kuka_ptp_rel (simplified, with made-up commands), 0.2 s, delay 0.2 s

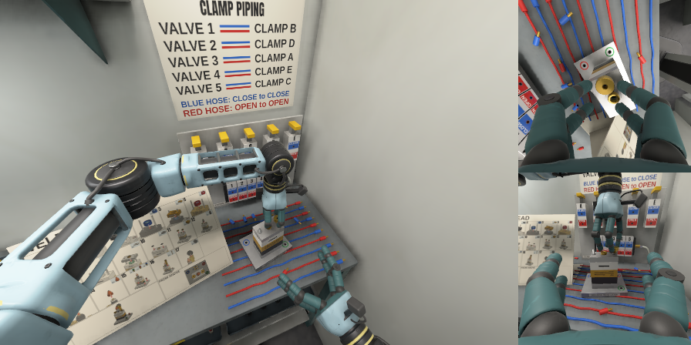R joints -38 37 -22 134 10 10 92, 357 -65 1011, 76 64 7, 64 -77 0, 112, tips 19 -66 131, 19 66 131, -19 66 131, -19 -66 131. L joints 88 18 -91 84 -92 89 -101, 493 30 1010, 0 0 -100, -97 -23 0, 32, tips 19 24 131, 19 -24 131, -19 -24 131, -19 24 131. Torso joints 759. Base. Camera 138 13 1471, 77 12 -62, 16 -99 0

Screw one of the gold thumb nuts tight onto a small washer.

L: PTP_REL {A1 -0.17, A2 -1.06, A3 0.26, A4 -0.23, A5 -0.21, A6 0.35, A7 23.01}
L: GRIP(31.7)
